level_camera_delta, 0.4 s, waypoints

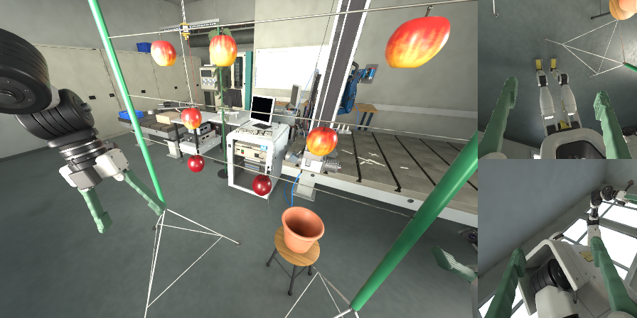R 386 242 130, -77 -63 -3, -60 71 38, 106. L -256 311 265, 26 96 -8, 96 -25 15, 124. Camera 1565, 0 49 87, 100 0 0

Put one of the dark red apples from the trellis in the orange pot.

R414607513461484529500 L480526498498499500500
